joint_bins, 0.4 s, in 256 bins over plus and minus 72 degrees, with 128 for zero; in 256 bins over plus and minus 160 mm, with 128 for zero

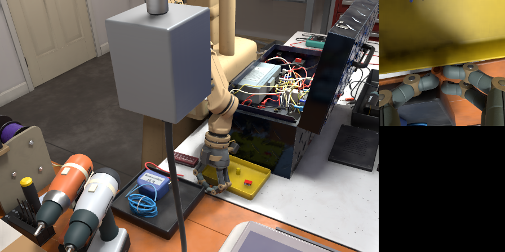R joints -50 85 38 -34 54 -32, 402 328 8, 32 0 -95, 16 99 5, 2, tips 0 -10 108, 10 8 109, -10 5 108. Torso joints 445. Camera 991 669 647, -70 -46 -54, -52 85 -5

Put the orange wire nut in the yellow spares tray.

128 121 135 128 127 129 0 128 127 129 128 128 128 128 128 128 128
